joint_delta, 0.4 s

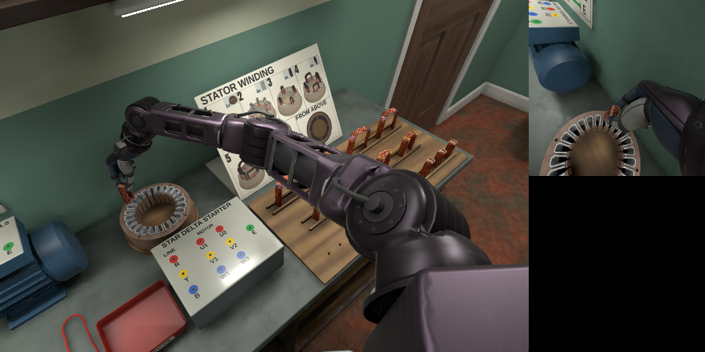R joints 45 58 -27 56 76 -64 11, 550 -473 133, 1 40 -92, 92 -36 -15, 0, tips 14 32 104, 14 47 105, 5 37 58, -8 35 51, -18 34 46. Torso joints 694. Base. Camera 210 4 674, 1 -67 -74, -100 3 -4

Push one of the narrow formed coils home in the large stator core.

R513473493451491516465500t501504499i500496499m500500500r500500500l500500500 B500500500
